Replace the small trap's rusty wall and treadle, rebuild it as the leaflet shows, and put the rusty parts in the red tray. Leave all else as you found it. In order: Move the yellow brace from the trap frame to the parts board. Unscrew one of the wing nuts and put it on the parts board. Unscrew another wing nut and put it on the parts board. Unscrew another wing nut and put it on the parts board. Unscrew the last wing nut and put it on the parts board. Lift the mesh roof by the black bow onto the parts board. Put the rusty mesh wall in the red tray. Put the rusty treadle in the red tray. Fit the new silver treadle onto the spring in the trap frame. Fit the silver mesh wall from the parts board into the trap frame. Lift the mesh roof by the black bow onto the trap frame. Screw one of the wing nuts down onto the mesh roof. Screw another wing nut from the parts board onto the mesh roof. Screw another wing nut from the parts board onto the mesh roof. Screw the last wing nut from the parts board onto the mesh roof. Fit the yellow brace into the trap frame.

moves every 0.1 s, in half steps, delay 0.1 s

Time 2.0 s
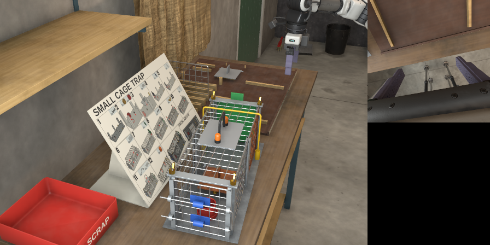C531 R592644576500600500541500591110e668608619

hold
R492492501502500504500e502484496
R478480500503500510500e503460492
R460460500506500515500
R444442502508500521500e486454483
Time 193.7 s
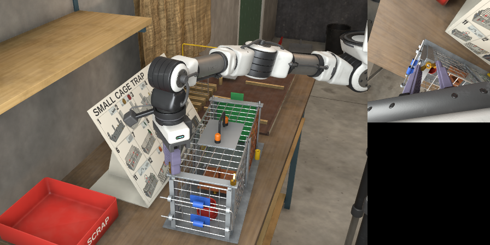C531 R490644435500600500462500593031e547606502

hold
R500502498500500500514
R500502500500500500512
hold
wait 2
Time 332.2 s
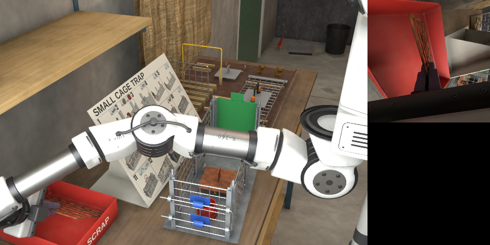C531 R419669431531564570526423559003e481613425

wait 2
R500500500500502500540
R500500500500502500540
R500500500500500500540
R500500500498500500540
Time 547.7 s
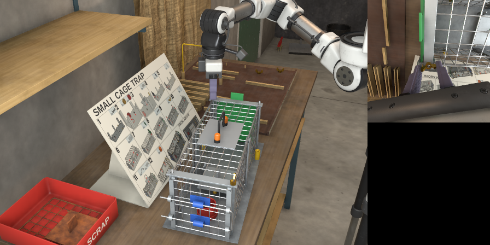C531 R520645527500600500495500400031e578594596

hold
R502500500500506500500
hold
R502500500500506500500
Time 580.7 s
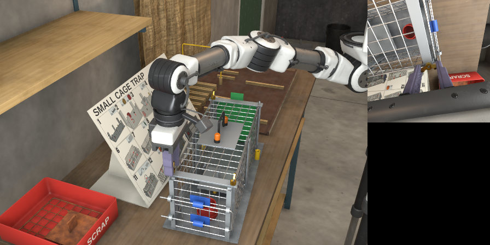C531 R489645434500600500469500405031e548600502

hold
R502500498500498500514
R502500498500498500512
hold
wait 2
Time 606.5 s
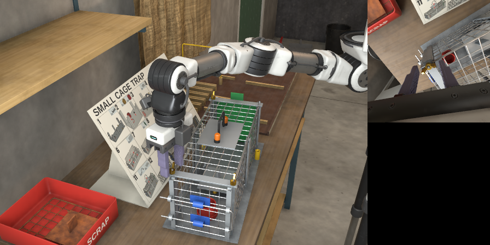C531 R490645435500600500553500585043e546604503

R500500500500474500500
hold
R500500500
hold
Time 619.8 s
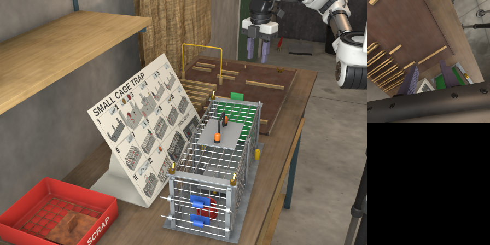C531 R561632568500600500574500432046e635598615

R545526596500486500500e595510486
R544534594502490498500e585516483
R544536594502492500500e582504475
R544534594502490500500e572514478
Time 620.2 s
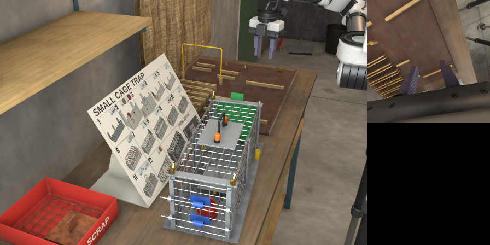C531 R570637588500600499580500440046e655600612

R544534594500490500500e561522483
R540536592500492500500e552512480
R538536594500492500500e544508481
R539536596502492500500
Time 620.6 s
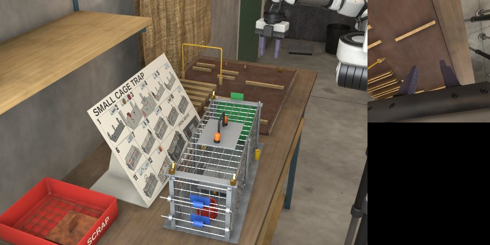C531 R579645607500600499584500446046e668604608

R541536596502492500500
R544536594502492500500
R544536592502490500500
R542538590502490500500
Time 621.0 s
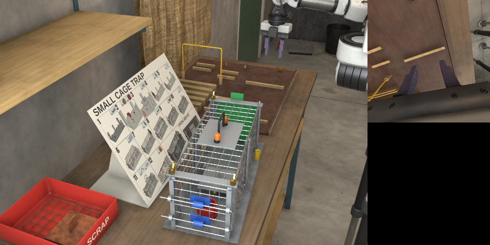C531 R588652627500600499587500451046e675609606

R540538588500490500500
R540536588500492500500
R540540588502494500500
R537550584502494500500
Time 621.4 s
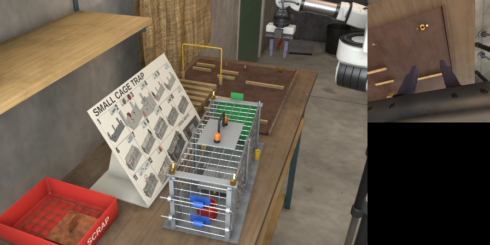C531 R597660645500600499590500457046e677616606

R527560567
R517564548
R507556527
R501542510
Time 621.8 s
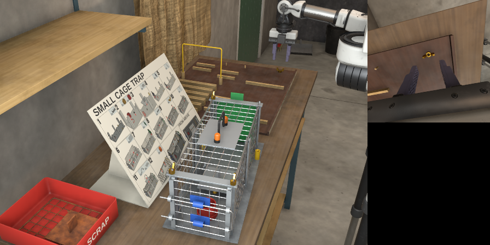C531 R603671659500600499591500460046e676622607

R500524500
hold
hold
hold
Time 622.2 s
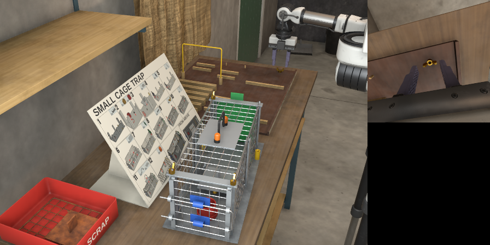C531 R604677660500600500591500459046e676625607

R500504500
R502510498500498500500
R504520498
R504524498
R502520498
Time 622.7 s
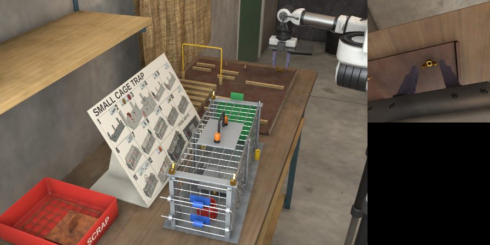C531 R604679660500600500592500460046e677626607

R500512500
R500506500
hold
hold
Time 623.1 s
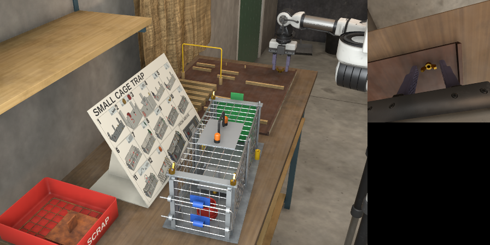C531 R604682660500600500592500460046e677627606

hold
R500500500500500500460
R500500500500500500460
R500500500500500500460
hold
R500500500500500500463
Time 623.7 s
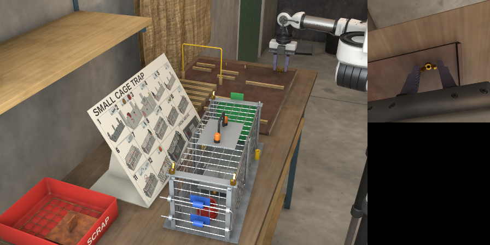C531 R604682660500600500592500460032e677627606

hold
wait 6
R500480500
R500456498
R495430487500498500500
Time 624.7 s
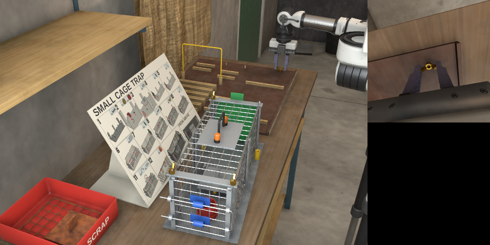C531 R604680660500600500592500460031e677627606

R489422473500492500500
R483428458500480500500
R482446444500470498500
R479460434500464498500
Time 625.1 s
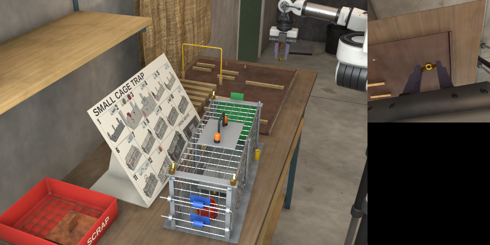C531 R602665653500600500595500469031e677619606

R476466426498462500500
R474466424498462500500e505478493
R472466425498462500500e501456490
R469466423500462500500
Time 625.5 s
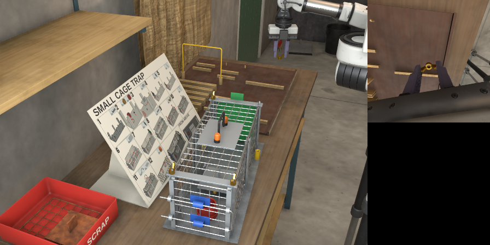C531 R597658638500600500600500495031e679615604

R467468421500462500500
R467468421498462500500
R469468423498462500500
R474466424498462500500e485480506
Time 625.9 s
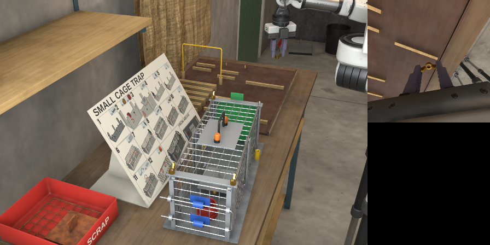C531 R590651623500600500598500522031e677609604

R476466424500462500500
R474468424500462500500
R471470423498462500500
R470468425498462500500
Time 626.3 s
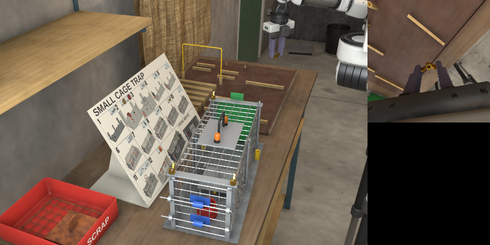C531 R584644607500600501588500548031e674605605

R470466425498462500500
R472468425500462500500
R471470423500462500500e453476511
R471476421498462500500
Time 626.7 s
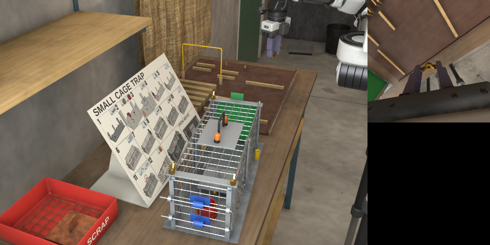C531 R578638592500600501572500570031e665602608

R473482420498464500500
R477488418498464500500
R481492416500462500500e441478510
R479494414500462500500
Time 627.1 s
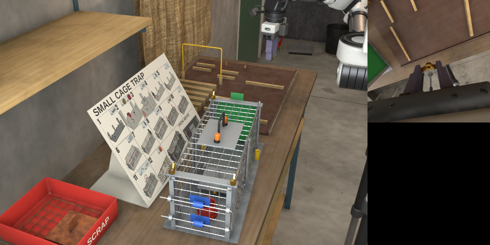C531 R573634575500600500551500586031e654598611

R475496416500462500500
R473498416498462500500
R475496416498462500500e406492504
R477494414500462500500
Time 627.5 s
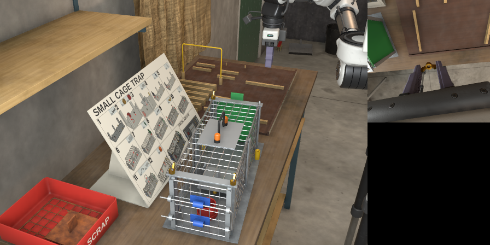C531 R568633558500600500526500597031e639593613

R475496414500462500500
R473496414498462500500
R473494414498462500500e407476474
R473494416500462500500e402484468
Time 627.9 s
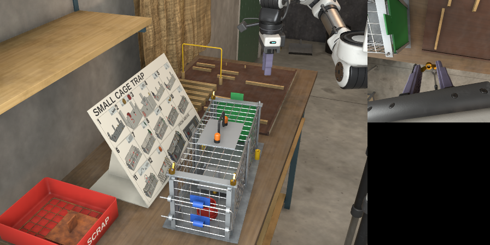C531 R562632540500600500499500600031e619590611

R475494418500462500500
R475498422498462500500e398508467
R480502430498464500500e396526467
R484522441500474500500
